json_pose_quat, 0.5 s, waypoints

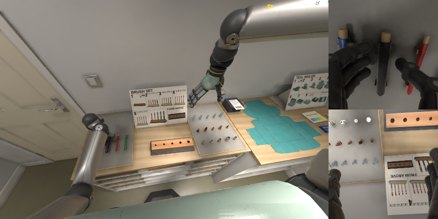R 494 -267 377, 0 0 -100, 0 100 0, 126, tips 0 -75 145, 23 74 147, 0 74 147, -23 74 147. L 535 330 40, 1 0 -100, 1 -100 0, 36, tips 0 27 145, 23 -26 147, 0 -26 147, -23 -26 147. Base. Head -8 48. Camera 133 -11 750, 66 -9 -75, -14 -99 0
{"right": {"position": [0.494, -0.267, 0.377], "rotation": [0.001, 0.000, -1.000, 0.000], "gripper": 0.126, "thumb": [0.000, -0.075, 0.145], "index": [0.023, 0.074, 0.147], "middle": [0.000, 0.074, 0.147], "ring": [-0.023, 0.074, 0.147]}, "left": {"position": [0.535, 0.330, 0.040], "rotation": [0.000, 1.000, 0.006, 0.005], "gripper": 0.036, "thumb": [0.000, 0.027, 0.145], "index": [0.023, -0.026, 0.147], "middle": [0.000, -0.026, 0.147], "ring": [-0.023, -0.026, 0.147]}, "base": [0.000, 0.000, 0.000], "head": [-0.140, 0.839]}

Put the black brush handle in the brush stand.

{"right": {"position": [0.493, -0.267, 0.377], "rotation": [0.000, 0.000, -1.000, 0.000]}, "left": {"position": [0.536, 0.330, 0.035], "gripper": 0.037, "thumb": [0.000, 0.028, 0.145]}, "head": [-0.137, 0.839]}
